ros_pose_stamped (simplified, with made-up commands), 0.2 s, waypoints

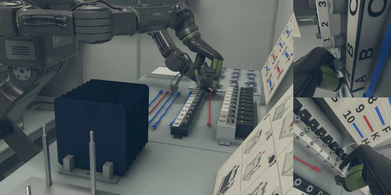R 628 -147 134, -2 -26 -97, 99 -10 0, 8, tips 15 30 124, 15 63 126, 6 44 75, -10 40 67, -22 39 60. L 649 207 13, 25 73 -64, -95 32 0, 0, tips 15 -35 125, 16 -58 127, 6 -43 74, -10 -40 66, -21 -39 59. Base. Camera 625 -1109 391, -18 94 -31, 98 19 2
right_pose: {position: {x: 0.6282, y: -0.1469, z: 0.1341}, orientation: {x: 0.736, y: 0.664, z: -0.096, w: 0.088}}
right_gripper: {position: 0.0078}
right_thumb: {thumb_x: 0.0146, thumb_y: 0.0303, thumb_z: 0.1242}
right_index: {index_x: 0.0152, index_y: 0.0625, index_z: 0.1255}
right_middle: {middle_x: 0.0063, middle_y: 0.0438, middle_z: 0.0746}
right_ring: {ring_x: -0.0096, ring_y: 0.0400, ring_z: 0.0666}
right_little: {little_x: -0.0216, little_y: 0.0390, little_z: 0.0601}
left_pose: {position: {x: 0.6490, y: 0.2075, z: 0.0125}, orientation: {x: -0.529, y: 0.735, z: 0.246, w: 0.346}}
left_gripper: {position: 0.0004}
left_thumb: {thumb_x: 0.0150, thumb_y: -0.0351, thumb_z: 0.1246}
left_index: {index_x: 0.0156, index_y: -0.0579, index_z: 0.1266}
left_middle: {middle_x: 0.0060, middle_y: -0.0433, middle_z: 0.0741}
left_ring: {ring_x: -0.0098, ring_y: -0.0402, ring_z: 0.0659}
left_little: {little_x: -0.0214, little_y: -0.0391, little_z: 0.0594}
base: {forward: 0.0000, left: 0.0000, turn_left: 0.000}

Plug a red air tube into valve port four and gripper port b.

right_pose: {position: {x: 0.6283, y: -0.1466, z: 0.1341}, orientation: {x: 0.736, y: 0.664, z: -0.097, w: 0.088}}
right_gripper: {position: 0.0080}
right_thumb: {thumb_x: 0.0145, thumb_y: 0.0303, thumb_z: 0.1244}
right_index: {index_x: 0.0150, index_y: 0.0631, index_z: 0.1256}
right_middle: {middle_x: 0.0062, middle_y: 0.0437, middle_z: 0.0746}
right_ring: {ring_x: -0.0097, ring_y: 0.0400, ring_z: 0.0667}
right_little: {little_x: -0.0215, little_y: 0.0390, little_z: 0.0601}
left_pose: {position: {x: 0.6480, y: 0.2083, z: 0.0100}, orientation: {x: -0.529, y: 0.736, z: 0.247, w: 0.343}}
left_gripper: {position: 0.0005}
left_thumb: {thumb_x: 0.0180, thumb_y: -0.0561, thumb_z: 0.1156}
left_index: {index_x: 0.0206, index_y: -0.0329, index_z: 0.1156}
left_middle: {middle_x: 0.0060, middle_y: -0.0433, middle_z: 0.0711}
left_ring: {ring_x: -0.0098, ring_y: -0.0402, ring_z: 0.0631}
left_little: {little_x: -0.0204, little_y: -0.0391, little_z: 0.0564}
base: {forward: -0.0002, left: 0.0002, turn_left: 0.000}
